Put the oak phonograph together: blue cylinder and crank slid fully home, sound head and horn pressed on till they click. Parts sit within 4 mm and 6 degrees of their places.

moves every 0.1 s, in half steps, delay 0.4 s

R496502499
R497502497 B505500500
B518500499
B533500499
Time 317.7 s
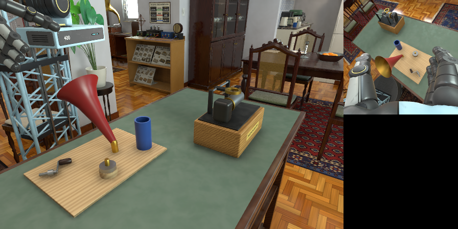C525 R416516400573567515495527404152t500408676i530590678m500590678r470590678e353386462

B541500499
B538500500
B525500500
hold
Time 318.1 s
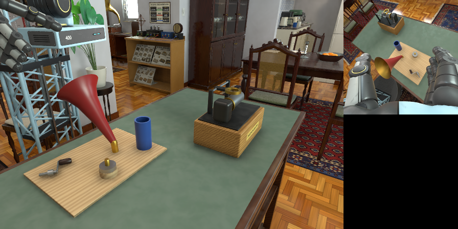C525 R419515399573566515495526404152t500408676i530590678m500590678r470590678e355386461

hold
hold
hold
hold
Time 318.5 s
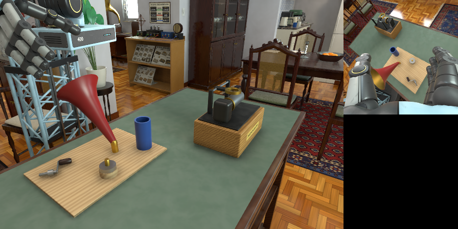C525 R434518390573567516495528404152t500408676i530590678m500590678r470590678e369385457

hold
hold
hold
hold
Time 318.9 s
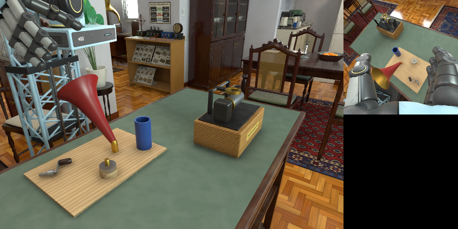C525 R433514398573567514495525403152t500408676i530590678m500590678r470590678e369383462

hold
R493498507
Re497488519
R490486529e486498506
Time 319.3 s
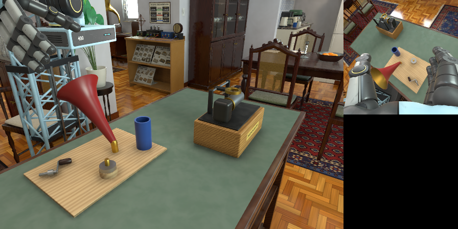C525 R433516394573567515495527404152t500408676i530590678m500590678r470590678e369386457

Re481506494
Re479510487
Re478510488
Re479506497
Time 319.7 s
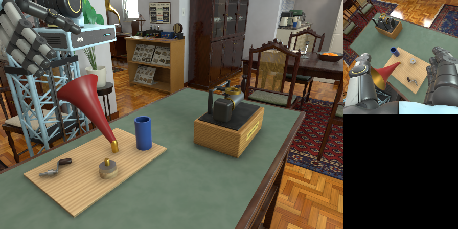C525 R433517393573567515495527404152t500408676i530590678m500590678r470590678e368383461

Re480502504
Re481500507
Re479502503
Re478508494
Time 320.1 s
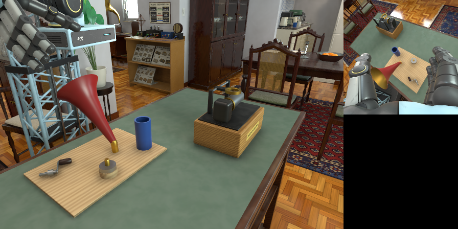C525 R432516395573567515495527404152t500408676i530590678m500590678r470590678e362385459

Re478512489
Re476516484
Re478516486
R497506492e478514488
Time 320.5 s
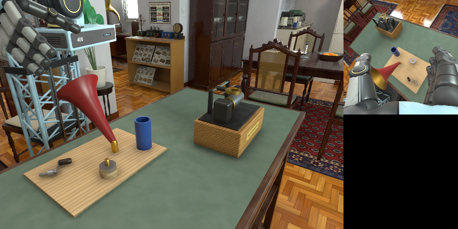C525 R433516395573567515495527404152t500408676i530590678m500590678r470590678e356385461

R497502500t500501500i500499500m500499500r500499500e481512491
R506502511497506503500t500505500i500495500m500495500r500495500e508500497
R522510514493512507500t500508500i500492500m500492500r500492500e534486504
R547522513489520512500t500510500i500490500m500490500r500490500e550478513
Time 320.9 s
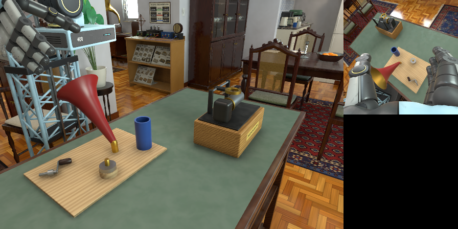C525 R433516394573567515495527404152t500408676i530590678m500590678r470590678e349387460

R562528515485526516500t500510499i500490499m500490499r500490499
R565528520481528518500t500509499i500490499m500490499r500490499
R567528525481530518500t500507500i500489500m500489500r500489500
R568530523481530518500t500506500i500495500m500495500r500495500
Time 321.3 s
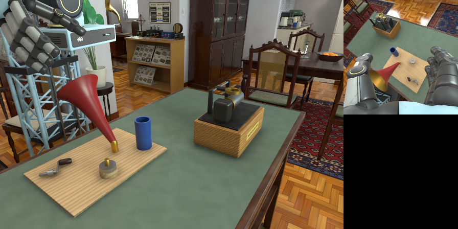C525 R436517395571569509489524403147t500414676i530584679m500584679r470584679e348386462

R568530520483530519500t500506500i500495500m500495500r500495500
R566530522483530519500t500505500i500499500m500499500r500499500
R565530523484530518500t500503501i500495500m500495500r500495500e541526442
R559532524484528515500t500498499i500498500m500498500r500498500e554532433
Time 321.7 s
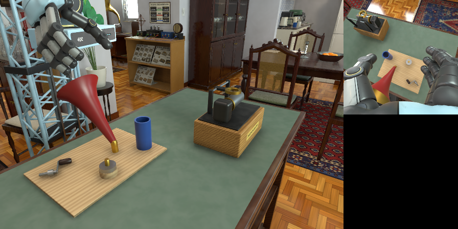C525 R450524399562578488468510406124t500424676i530571678m500571678r470571678e357382467

R559532521482526514500t500501499e577534429
R558536525482526514500t500503499i500498500m500498500r500498500e589542424
R551538530482528511500t500515501i500493501m500493501r500493501e597552418
R546544533481528507500t500502500i500501500m500501500r500501500e603562415
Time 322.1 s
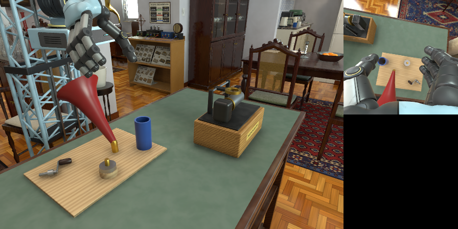C525 R463529402547582468449495414116t500428677i530567678m500567678r470567678e362383463

R540550536480526501500i500502500m500502500r500502500
R533558541480526498500
R522564547478526494500
R514570550478526488500t500499500
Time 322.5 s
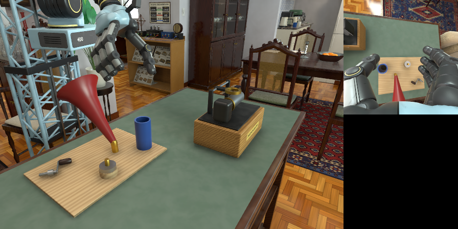C525 R474536407532581450435480426106t500434676i530563678m500563678r470563678e374389451

R505572555478524483500e633624423
R495570554478522480500e629632433
R487570553478518480500e626636446
R484568550479514479500e620638459
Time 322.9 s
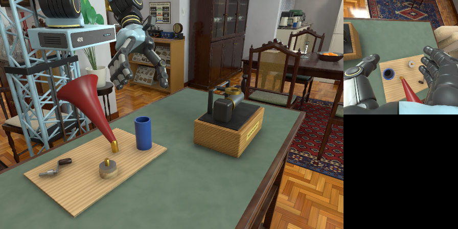C525 R480548415523572435423473442112t500431676i530566678m500566678r470566678e393403436

R480566549480514477500e613640470
R479564548482514478500e608642481
R477564547480512480500e604646491
R480560544482512481500
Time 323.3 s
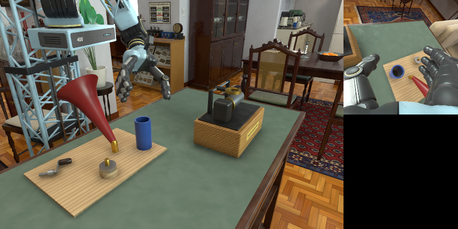C525 R480561425522559422412477458112t500431676i530566678m500566678r470566678e414426423

R484550536485510484500
R485542529488508487500e574582526
R487536526489506488500e577556540
R489534525489506488500e593532559
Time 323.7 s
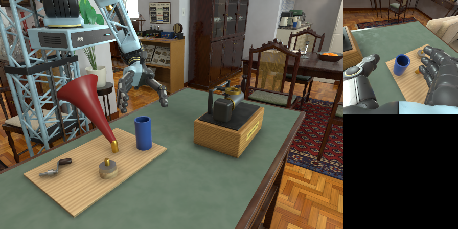C525 R476572434523545414406486468112t500431676i530566678m500566678r470566678e434452418

R489534525491508489500e607518582
R489536528491508489500e613516596
R490530526491508489500e596518588
R491520516e560512562
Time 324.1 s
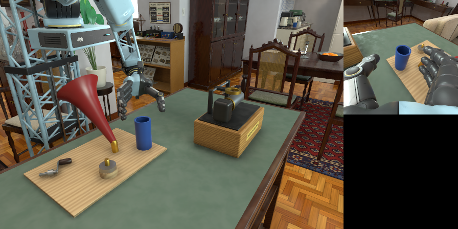C525 R474580440523536410404494473112t500431676i530566678m500566678r470566678e448470422

R492512506497504497500e532502534
Re512496513
hold
hold
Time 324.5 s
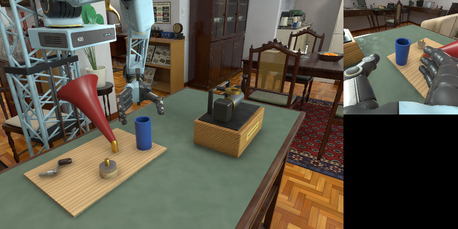C525 R472586445521528406403500478112t500431676i530566678m500566678r470566678e469475438

hold
hold
hold
hold
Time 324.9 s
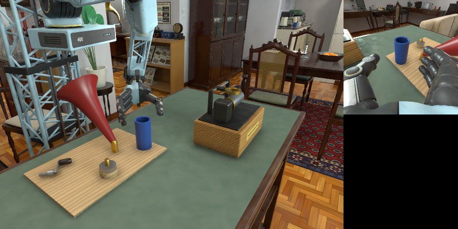C525 R471587445521527406402500479112t500431676i530566678m500566678r470566678e472476442

R497504500
R494504500
hold
hold
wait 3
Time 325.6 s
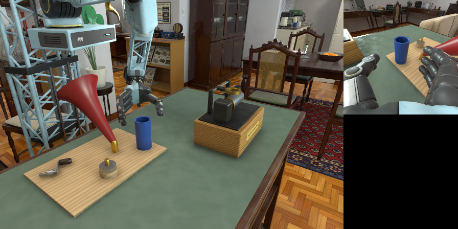C525 R471587445520527406402500479112t500431676i530566678m500566678r470566678e472476442

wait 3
R502508480t500504500i500497500m500497500r500497500e512478519
R505514461t500507500i500494500m500494500r500494500e520466531
R508516449t500510500i500491500m500491500r500491500e526456542
R507518444t500510500i500489500m500489500r500489500e531454549
R507516444t500508500i500488500m500488500r500488500e527462545
R510516450t500506500i500488500m500488500r500488500e513476525
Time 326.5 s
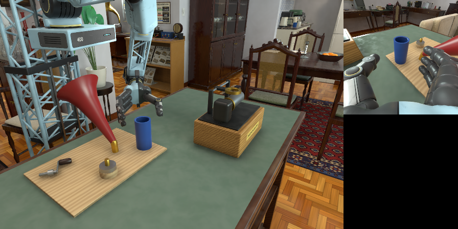C525 R471587444520527406402500479112t500431676i530566678m500566678r470566678e473476443

R507514456t500505500i500488500m500488500r500488500
R503512460t500506500i500488500m500488500r500488500
R502506477t500508500i500488500m500488500r500488500
R498504493t500509500i500488500m500488500r500488500
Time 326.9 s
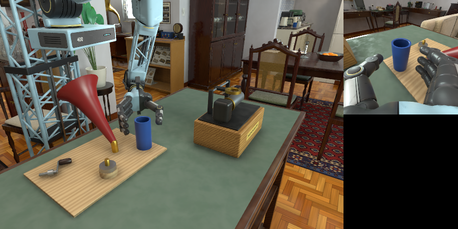C525 R473591433521527406402500478090t500441676i530555678m500555678r470555678e479468452

Rt500511500i500489500m500489500r500489500
R497502500t500512500i500495500m500495500r500495500
Rt500512500i500496500m500496500r500496500
Rt500508500
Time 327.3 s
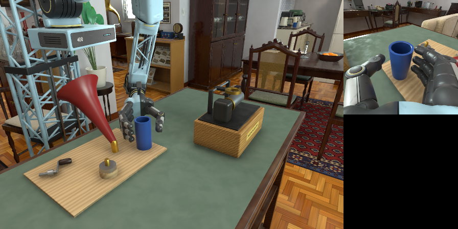C525 R475593425520527406402500479070t500447676i530541678m500541678r470541678e478467451

Rt500509498i500494499m500493499r500493499
Rt500519494i500489497m500486496r500486496
Rt500528490i500484495m500481494r500482494
Rt500528491i500486496m500483495r500483495
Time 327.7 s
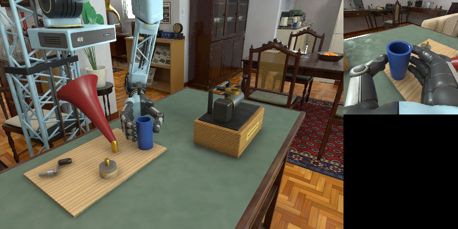C525 R475593425520527406402500479051t500458676i530532678m500532678r470532678e478467451

R497498500t500530491i500485496m500481495r500481495
R500478503
R508456509500498503500
R527448532503490511500
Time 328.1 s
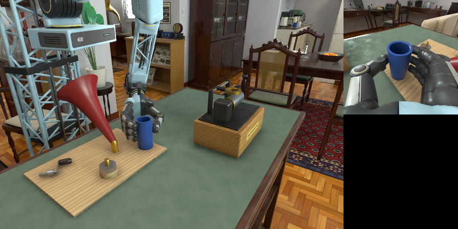C525 R475593425520527406402500479048t500460676i530529677m500531678r470531678e478467451

R550452555505480518500
R566464570507476522500
R572472575507474525500
R574478577509474526500
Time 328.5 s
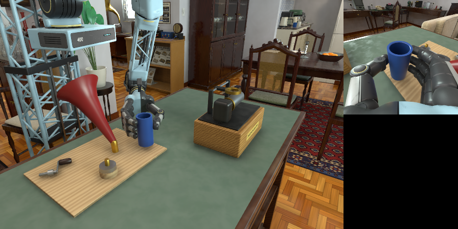C525 R475589426521528406402499478047t500460675i530528677m500531678r470531678e477462452

R574480577509472526500
R575480578509472526500
R574478577509472526500
R575478578510472525500
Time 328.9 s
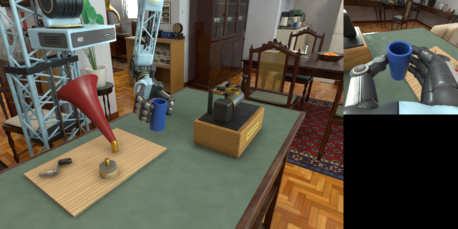C525 R488581439530536412408486463047t500460675i530528677m500531678r470531678e479447463

R574478577510474525500e482444535
R574480577510472525500
R575478575509472526500
R575478575509472526500
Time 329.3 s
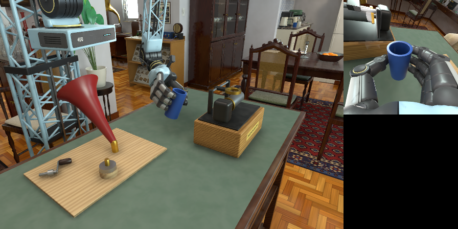C525 R504577455539547421421472445047t500460675i530528677m500531678r470531678e479434476

R575478578510472528500
R575478575511474526500
R575478575510472525500
R575478572510472525500e495486517
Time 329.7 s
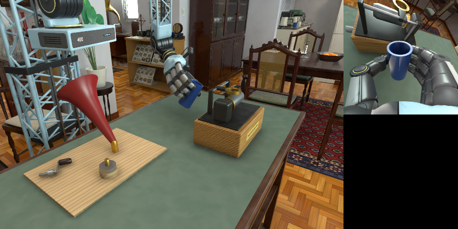C525 R520573471543559431440462430047t500460675i530528677m500531678r470531678e475422484

R572480570509472526500e501496511
R569480561510474528500
R562486553511474526500
R559488542511472526500
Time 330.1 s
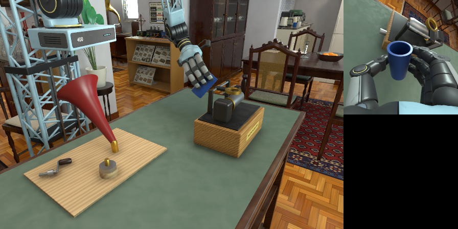C525 R536569487543571444462458418047t500460675i530528677m500531678r470531678e472413492

R553490534511472526500
R548494521511474526500
R543498512511474526500
R538500502511474526500
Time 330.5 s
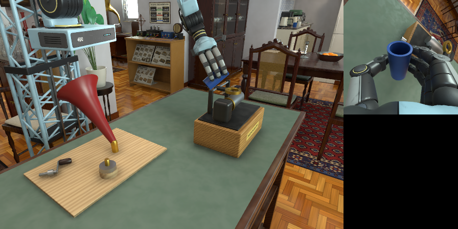C525 R551565501538581456486458410047t500460675i530528677m500531678r470531678e470411495

R532502494511474526500
R526504483511474526500
R521508476513474528500t500529492i500486497
R517510469513474528500
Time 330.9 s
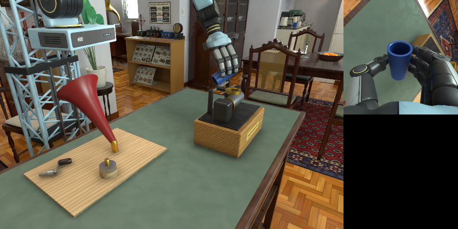C525 R562564507528591468511464407047t500460675i530528677m500531678r470531678e472414490

R514512464513474528500
R513514461513474528500
R513514458513476528500
R515514460511476526500
